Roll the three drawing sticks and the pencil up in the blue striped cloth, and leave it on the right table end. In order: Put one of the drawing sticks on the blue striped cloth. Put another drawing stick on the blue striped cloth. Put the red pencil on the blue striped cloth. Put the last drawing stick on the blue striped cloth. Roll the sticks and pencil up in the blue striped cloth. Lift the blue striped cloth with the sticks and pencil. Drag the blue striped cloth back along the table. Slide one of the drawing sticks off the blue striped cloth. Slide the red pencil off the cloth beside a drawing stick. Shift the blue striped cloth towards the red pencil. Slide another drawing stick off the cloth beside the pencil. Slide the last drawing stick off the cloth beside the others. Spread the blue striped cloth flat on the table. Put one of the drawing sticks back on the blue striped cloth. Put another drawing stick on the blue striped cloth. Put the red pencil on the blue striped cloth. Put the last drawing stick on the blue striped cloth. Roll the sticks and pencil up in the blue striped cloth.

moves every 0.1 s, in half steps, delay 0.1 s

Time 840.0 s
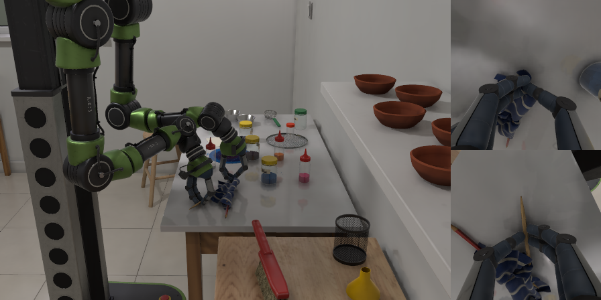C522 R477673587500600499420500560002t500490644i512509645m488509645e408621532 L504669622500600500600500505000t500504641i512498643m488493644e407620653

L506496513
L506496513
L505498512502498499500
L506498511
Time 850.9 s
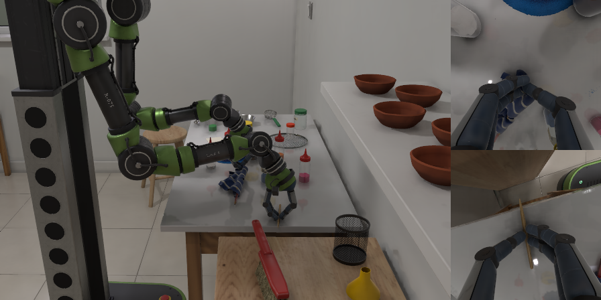C522 R538673562499600499402499522000t500491644i512508646m488509646e437618544 L512668644501600500598499521000t500503641i512498643m488492645e409621649

R513502471
R503500472
R498500476
R496502485
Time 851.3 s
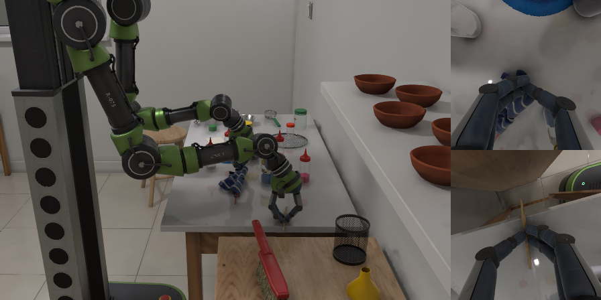C522 R541673558500600499402500522000t500491645i512507645m488509646e440617544 L512668644501600500598499521000t500503641i512498643m488492645e409621649

hold
hold
hold
R499498498
Ri500500501m500499500
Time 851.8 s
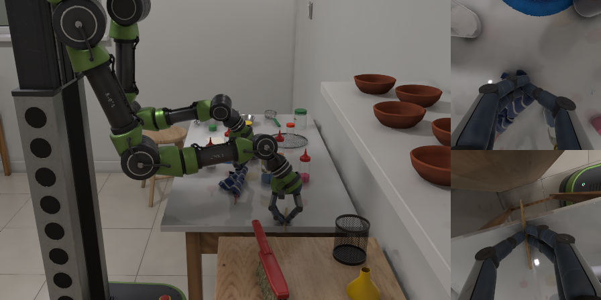C522 R541673557500600500402500522000t500491645i512507645m488509646e439617543 L512668644501600500598499522000t500503641i512498643m488492645e409621649

Rt500499500i500501500m500502500
Rt500497500i500503500m500503500
R498500501t500496500i500504500m500505500
Ri500504500m500503500
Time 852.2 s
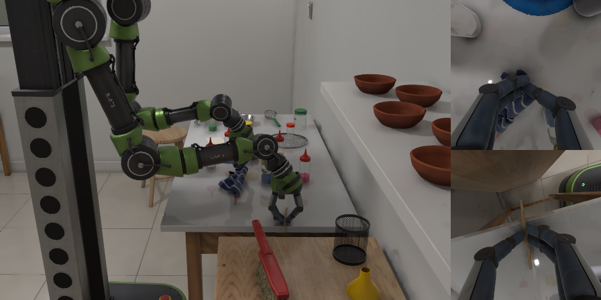C522 R541673556500600499402500522004t500489645i512509645m488511646e440617543 L512668644501600500598499521000t500503641i512498643m488492645e409621649

Rt500497500i500502500
hold
R497498500t500498500
R497494497t500498500
R497492497
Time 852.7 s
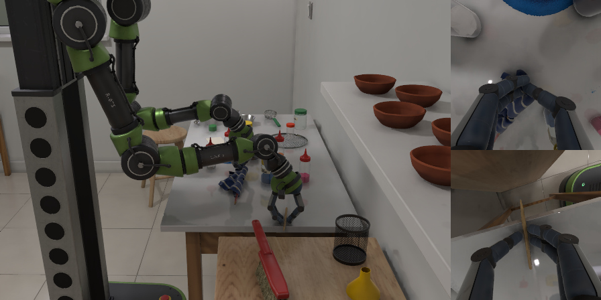C522 R541673557500600499402500522009t500486645i512511645m488513646e440617543 L512668644501600500598499521000t500503641i512498643m488492645e409621649

Ri500502501m500501501
Rt500499501i500503501
R497498500m500502501
Rm500501500
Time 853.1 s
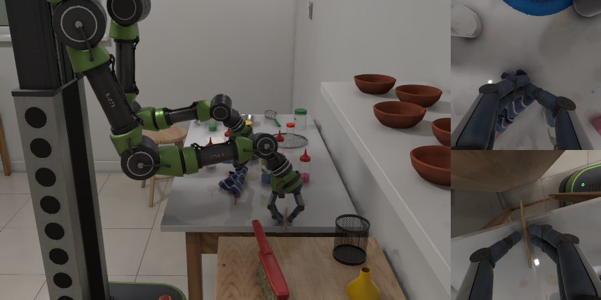C522 R541672556500600499402500522013t500484645i512513646m488514647e439617543 L512668644501600500598499521000t500503641i512498643m488492645e409621649

hold
R497496500
R497492500i500501500
R498484501
R498478504
R493474511502500499500
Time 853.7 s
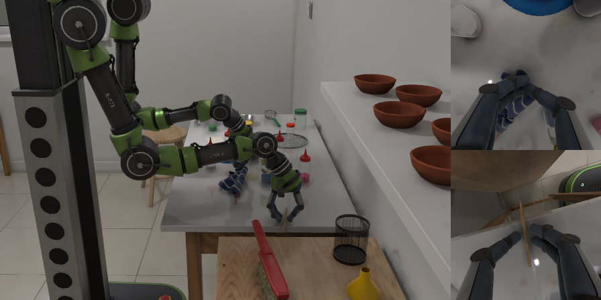C522 R541671556500600499402500522014t500484646i512515646m488515647e439617543 L512668644501600500598499521000t500503641i512498643m488492645e409621649

R484474518502498499500
R472478528
R459484539500496500500
R450490546500494500500
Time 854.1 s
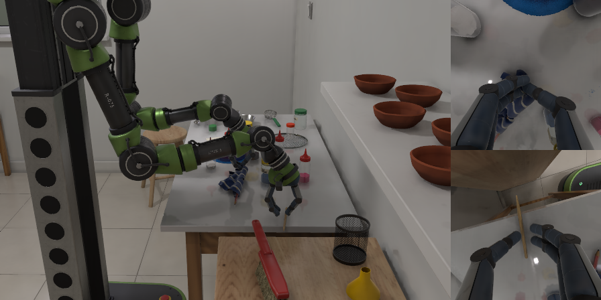C522 R539667559500600500402500521014t500484646i512515646m488515647e437618544 L512668644501600500598499521000t500503641i512498643m488492645e409621649

R447492551500494500500
R445494553500494500500
R443496554500494500500
R442496555500494500500
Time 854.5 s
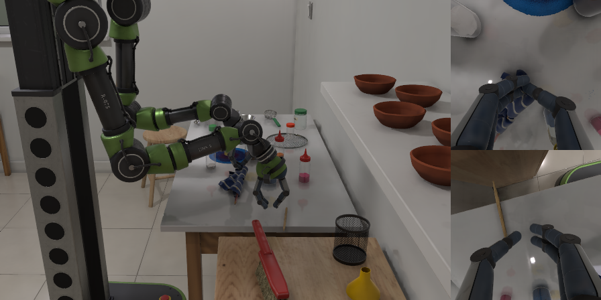C522 R530665568501600500402501518014t500484646i512515646m488515647e431619544 L512668644501600500598499521000t500503641i512498643m488492645e409621649

R442494555501494502500
R445492553501494502500
R445492553501494502500
R447494551500494500500
